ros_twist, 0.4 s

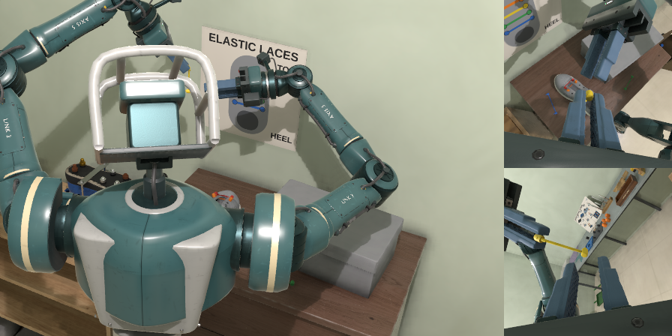R 484 -51 410, -9 98 -16, 59 -8 -80, 24. L 476 12 472, 16 -59 -79, -96 -26 0, 8. Base. Camera -921 -173 1113, 84 1 -54, 5 -100 7

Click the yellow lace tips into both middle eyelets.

right_twist: {linear: {x: 0.001, y: -0.001, z: 0.000}, angular: {x: 0.15, y: -1.73, z: 0.28}}
right_gripper: {position: 0.024}
left_twist: {linear: {x: 0.000, y: 0.000, z: 0.000}, angular: {x: 0.00, y: 0.00, z: 0.00}}
left_gripper: {position: 0.007}
cmd_vel: {linear: {x: 0.000, y: 0.000}, angular: {z: 0.000}}
